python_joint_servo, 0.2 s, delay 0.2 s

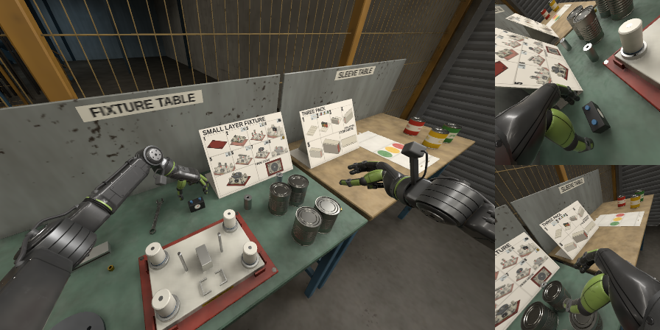R joints 26 77 -24 125 40 -50 115, 519 -305 240, 56 60 -57, 74 -68 1, 60, tips 15 9 124, 24 85 125, 6 84 125, -10 40 66, -21 39 60. L joints 63 31 -51 55 86 -73 -52, 616 214 65, -1 1 -100, -44 90 1, 78, tips 15 -1 125, 24 -93 126, 6 -93 125, -10 -40 66, -21 -39 59. Torso joints 439. Base. Camera 111 -1 583, 80 0 -60, 0 -100 0
right.servo_j([0.459, 1.352, -0.411, 2.186, 0.700, -0.867, 2.012])
right.gripper.move(0.060)
right.move_thumb(0.015, 0.009, 0.124)
right.move_index(0.024, 0.085, 0.125)
right.move_middle(0.006, 0.084, 0.125)
right.move_ring(-0.010, 0.040, 0.066)
right.move_little(-0.021, 0.039, 0.060)
left.servo_j([1.107, 0.545, -0.883, 0.966, 1.496, -1.267, -0.915])
left.gripper.move(0.078)
left.move_thumb(0.015, -0.001, 0.125)
left.move_index(0.024, -0.093, 0.126)
left.move_middle(0.006, -0.093, 0.125)
left.move_ring(-0.010, -0.040, 0.066)
left.move_little(-0.021, -0.039, 0.059)
torso.move(0.439)
base.move(0.000, 0.000, 0.000)

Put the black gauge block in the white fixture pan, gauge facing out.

right.gripper.move(0.061)
right.move_middle(0.006, 0.085, 0.125)
left.servo_j([1.029, 0.575, -0.920, 1.059, 1.484, -1.172, -0.858])
